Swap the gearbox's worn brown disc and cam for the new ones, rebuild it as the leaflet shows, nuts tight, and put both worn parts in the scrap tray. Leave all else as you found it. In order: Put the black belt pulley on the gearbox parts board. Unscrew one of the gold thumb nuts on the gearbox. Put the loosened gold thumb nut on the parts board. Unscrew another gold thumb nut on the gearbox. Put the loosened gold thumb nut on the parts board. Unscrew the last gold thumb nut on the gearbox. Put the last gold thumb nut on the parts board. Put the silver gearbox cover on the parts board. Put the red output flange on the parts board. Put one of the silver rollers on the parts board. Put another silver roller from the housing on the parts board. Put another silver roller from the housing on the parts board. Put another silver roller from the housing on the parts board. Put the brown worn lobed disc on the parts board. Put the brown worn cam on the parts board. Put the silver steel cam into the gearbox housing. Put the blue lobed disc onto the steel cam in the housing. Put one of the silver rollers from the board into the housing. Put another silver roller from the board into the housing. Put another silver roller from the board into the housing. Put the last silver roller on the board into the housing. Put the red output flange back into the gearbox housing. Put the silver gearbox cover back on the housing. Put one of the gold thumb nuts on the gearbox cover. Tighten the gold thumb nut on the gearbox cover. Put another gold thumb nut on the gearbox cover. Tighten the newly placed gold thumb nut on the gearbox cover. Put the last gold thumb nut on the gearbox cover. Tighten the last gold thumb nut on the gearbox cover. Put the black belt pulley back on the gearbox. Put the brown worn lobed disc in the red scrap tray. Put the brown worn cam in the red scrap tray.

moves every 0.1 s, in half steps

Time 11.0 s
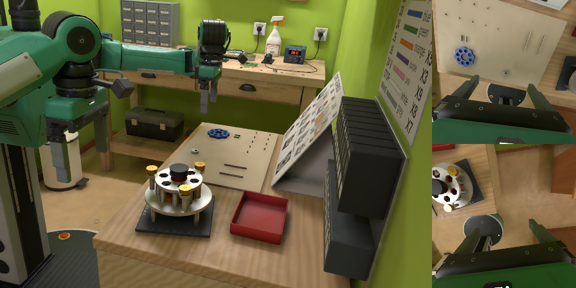C523 R444573391500600500477500403110e375558344 L500582511500600500477500403110e487566594

R499498503 L499498503
R504500507500504500500
R514502516500510500493e520490502
R527504529500516500500e533480504
R539504540500522500495e545474508
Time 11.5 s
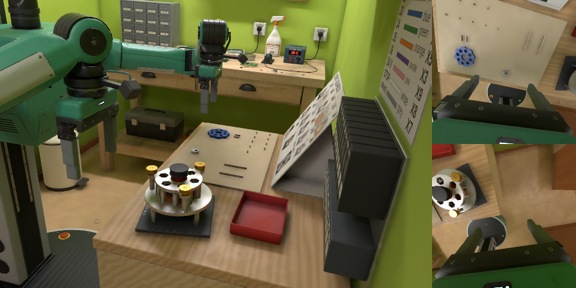C523 R447574394500600500470500405103e378556345 L500582511500600500477500403110e487566594

R545508546500528500500e554478511 Le501508497
R547510545499530498496e555474513
R546508544499528498500
R547502545499528498495e561484520
R547508545500528500500
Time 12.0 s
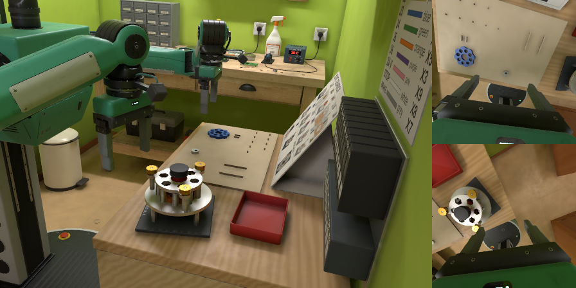C523 R461577406500600500445500417089e393550348 L500583511500600500477500403110e487566594

R548506543500528500495e556478523
R548506543500528500500 Le501494502
R545508546499528498496e555482526
R546508548501528497500
R547508545501528497496
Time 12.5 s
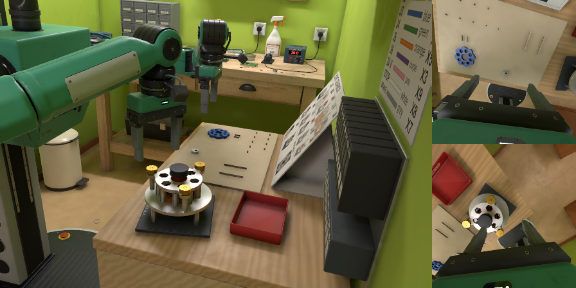C523 R474579418500600500425500434076e408546355 L500582511500600500477500403110e487566594

R543510540500526500500
R537506536500522500500
R527504529499518498500
R517502520499512498500
R510500511499506498500
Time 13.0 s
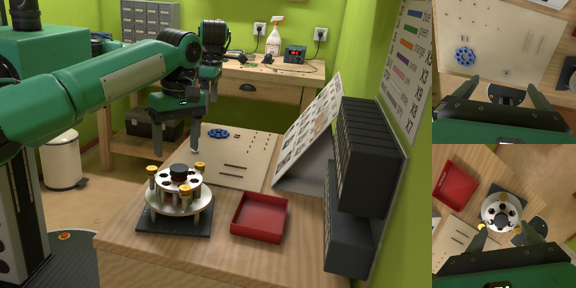C523 R482581425500600500415500447076e418546361 L500582511500600500477500403110e487566594

R504500505500502500503
hold
hold
R498498501500500500496
hold
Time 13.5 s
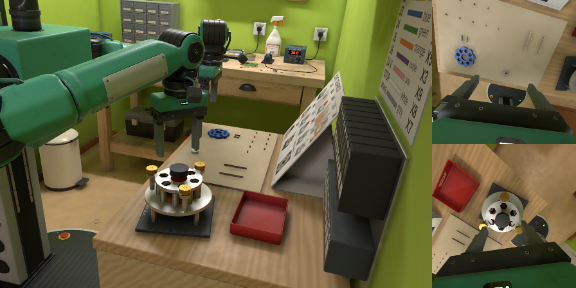C523 R483581426500600500415500448075e419546362 L500582511500600500477500403110e487566594

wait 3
R496496501
R494496502
hold
hold
R498498501499500498497
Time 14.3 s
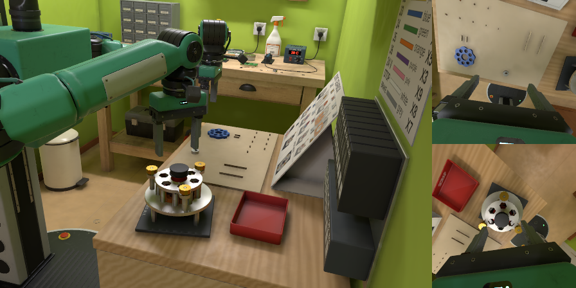C523 R482581426500600500415500448075e419546361 L500582511500600500477500403110e487566594

R501504502
R499514504502500499493
R500524506
R502530506500500500496
R502534506
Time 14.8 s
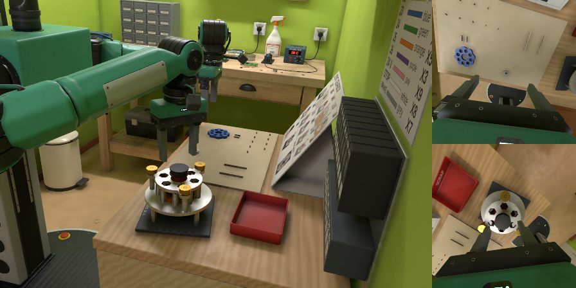C523 R483585427500600500415500448061e419548361 L500582511500600500477500403110e487566594

R500534506
R497534505e499510498
R498532501501500497497
R499524498499500498507
R498514501500500500500
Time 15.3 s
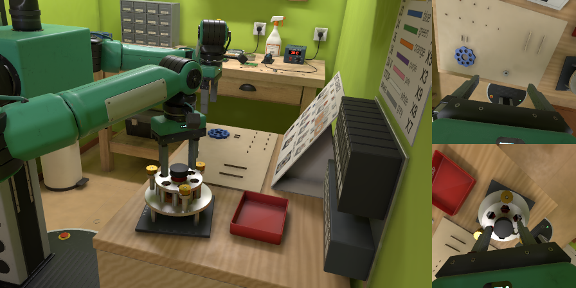C523 R483594427501600500415501448058e418551361 L500582511500600500477500403110e487566594

R499504503
hold
hold
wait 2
R498498501500500500493
R501498502
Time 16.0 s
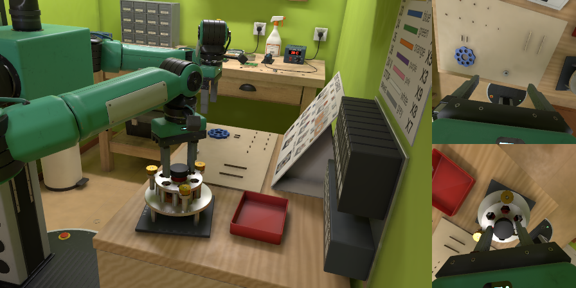C523 R483595427501600500415501448051e419551361 L500582511500600500477500403110e487566594

hold
hold
R498498501500500500493
hold
R498498501500500500493
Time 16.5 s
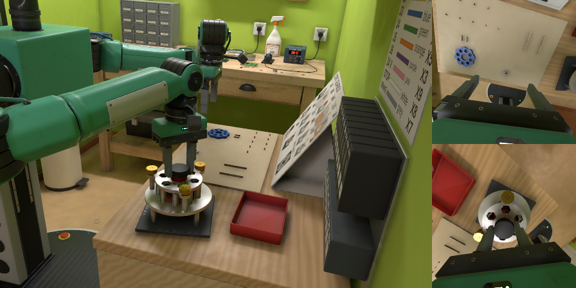C523 R484595427500600500415501448044e419551361 L500582511500600500477500403110e487566594

hold
R498498501500500500493
R498498501500500500504
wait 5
R498494501
R498490501
R498488501
R499486503
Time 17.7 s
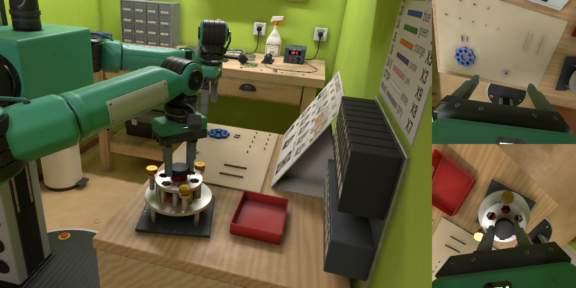C523 R484594427500600500415500448043e419551361 L500582511500600500477500403110e487566594

R499482503
R497484503
R498486501
R498486501
R498486501
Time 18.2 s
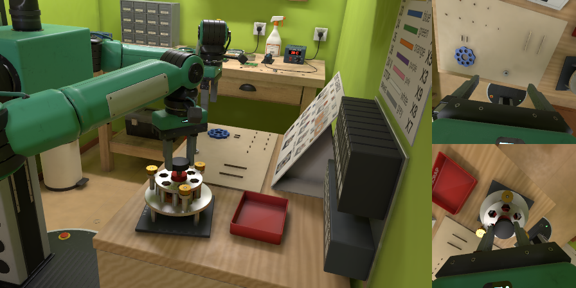C523 R484591427500600500415501448043e419549361 L500582511500600500477500403110e487566594

R498490501
R498494501
hold
hold
R497482503 L501500515500506500500e495490516
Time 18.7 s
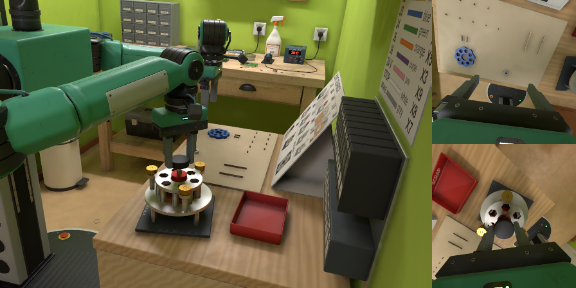C523 R484589427500600500415500448043e419549361 L500582511500600500476500403110e487566594

R497468509 L502502531500512500500e489476537
R496470537 L506502549500520500500e482462559
R496484563498500501500 L510506560500526500500e474458568
R496490577e547490539 L511504566500530500500e469456572
R495496580 L511506566500530500500e466458568
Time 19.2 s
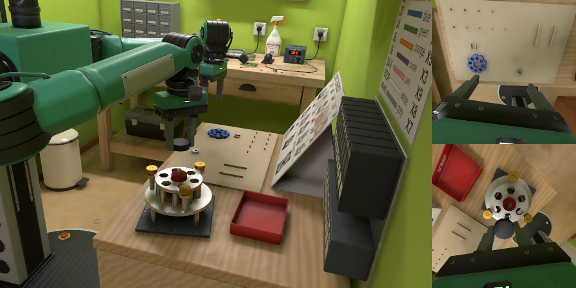C523 R483585440500600499415500448043e426544367 L502584525500600500456500410110e482556609

R494502578e546502544 L511506564500528500500e464464563
R496496577 L511498564498528501500e465472558
R495498580 L509502564500530500500
R493502580 L510506566500528500500
R494506578 L511506566500528500500
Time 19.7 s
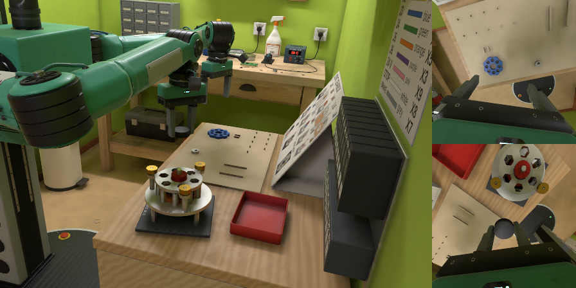C523 R482585461500600499415500448043e438543379 L506585542500600500434499425110e472552624

R494510576 L511504564500528500500
R494522571 L508504556502526499500
R496534569 L507502546502522499500
R496542565 L505500534500516500500
R497544560 L503500522500510500500
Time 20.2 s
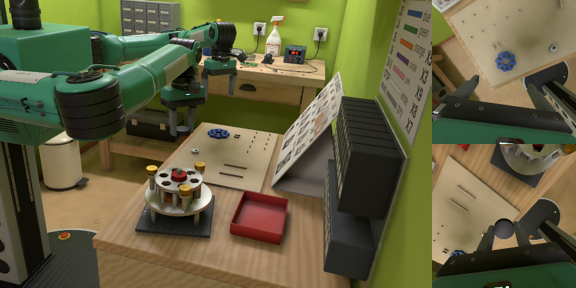C523 R482593480500600499415499448043e448546393 L509587555499600500420499440110e465554633

R496546558 L499498511
R496550556
R495556548
R497562535
R498560520
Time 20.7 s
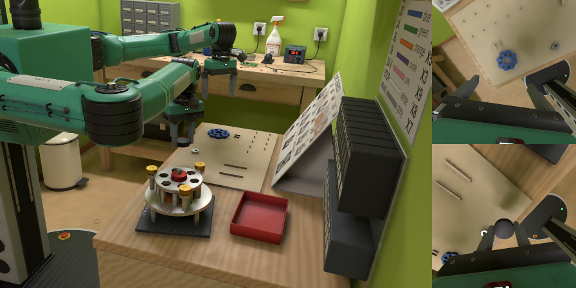C523 R481608493500600499415499448043e454553403 L509587556500600500420500440110e464554634

R497554505
R497540499
R497526499
R497512499
hold
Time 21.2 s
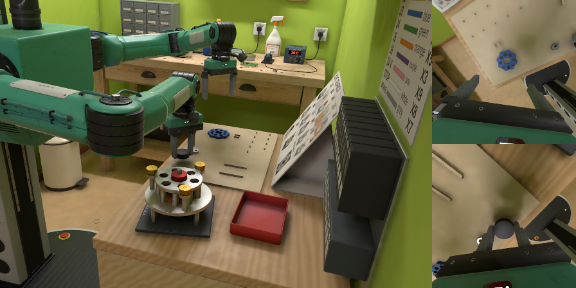C523 R481616493500600500415500448043e455559404 L509587556500600500420500440110e464554634

R497498499
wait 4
R499498498 L497496497
hold
hold
hold
R497500499
R497504499
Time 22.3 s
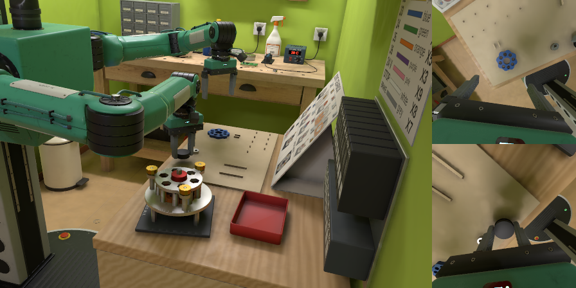C523 R482616493500600500415500448043e455559404 L509587556500600500420500440110e464554634

R497508499
R497508499
R497508499
R497508497
R497508497
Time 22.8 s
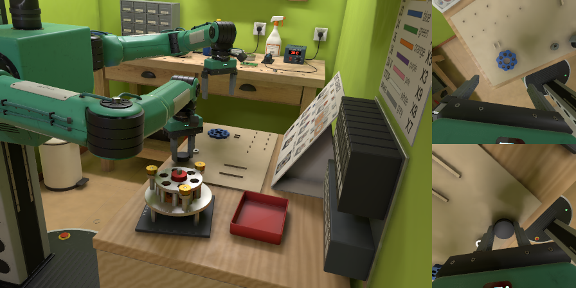C523 R481619493500600500415500448043e454560404 L509587556500600500420500440110e464554634

R497506499
R497506499
R497508499
R497508499
R497508499
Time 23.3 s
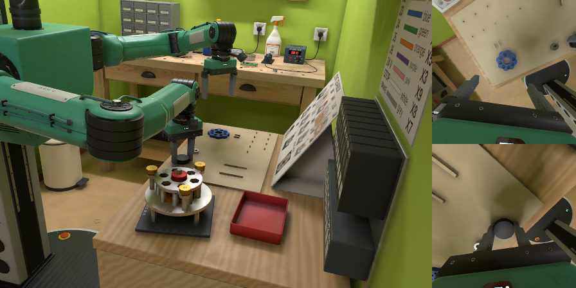C523 R481621493500600500415500448043e454561404 L509587556500600500420500440110e464554634

R497498499
hold
hold
hold
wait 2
R499498498500500500514
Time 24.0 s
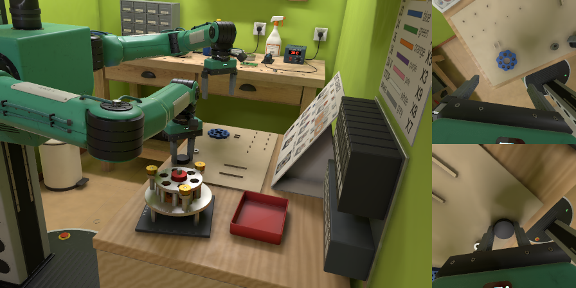C523 R481621493500600500415500448043e454561404 L509587556500600500420500440110e464554634

R499498498500500500512
hold
hold
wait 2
R498482501
R497464499
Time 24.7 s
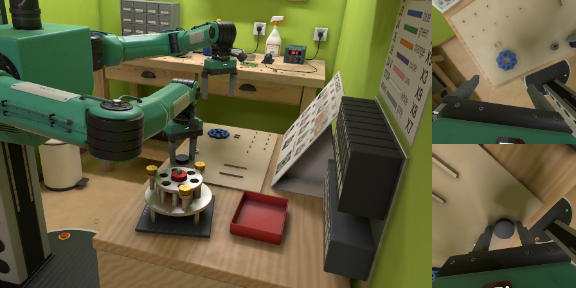C523 R482620493500600500415500448055e454561404 L509587556499600500420500440110e464554634

R499440496
R499428490499502498503
R504426475500510500500
R510432461502518499494
R516440446500526500500
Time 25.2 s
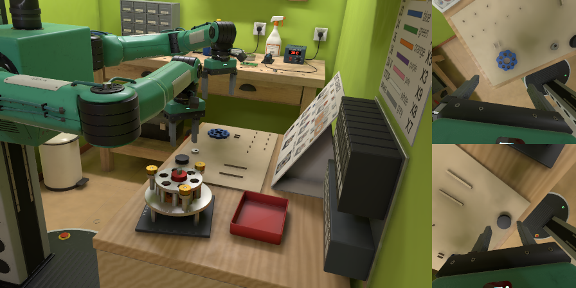C523 R483603488501600500411500454052e453552400 L509587556500600500420500440110e464554634

R516448440500528500500
R519450437500528500500
R519452437500528500497
R519452437500528500500
R518456435500528500500
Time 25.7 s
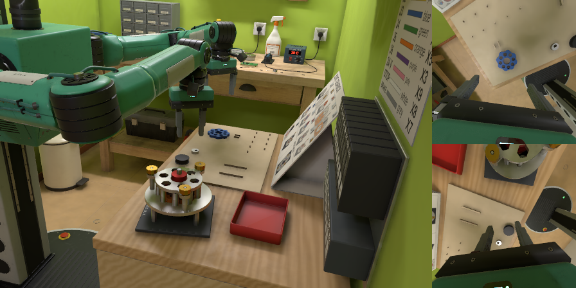C523 R488590472500600500403500478049e446545390 L509587556500600500420500440110e464554634

R517464431500528500500
R515474425500530500495
R514486422500530500500
R511494420500532500497
R511498420499532498500
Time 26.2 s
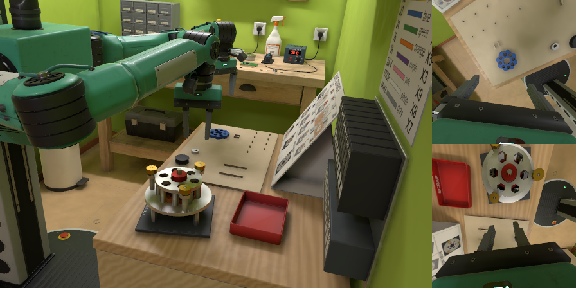C523 R492584455500600500400500502041e438544379 L509587556500600500420500440110e464554634

R510500423499530498500
R508510441500522500500
R504522461498516501500e484506484
R500526481
R500522494
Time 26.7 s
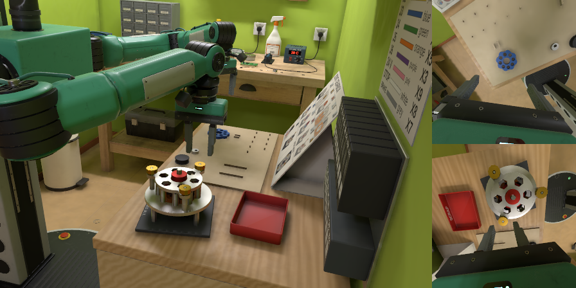C523 R495588439500600499403500523041e431545372 L509587556499600500420500440110e464554634

R498512501
hold
hold
hold
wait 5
R499504498502500499503
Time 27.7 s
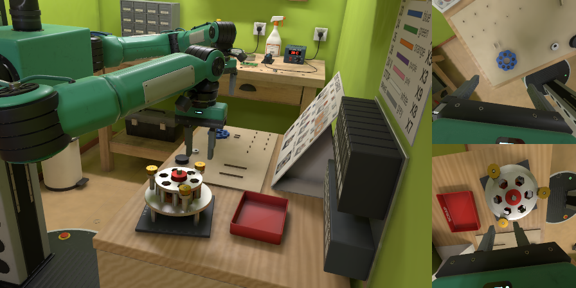C523 R495590439500600499403501523041e432546372 L509587556500600500420500440110e464554634

R499510498502500499496
R499516496
R499518498
R499522498
R500522500501500502500
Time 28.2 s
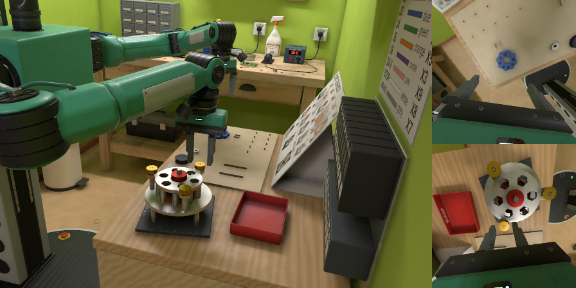C523 R495594439501600500403501523037e431548371 L509587556500600500420500440110e464554634

R497516499
R497508499
R497502499
hold
hold
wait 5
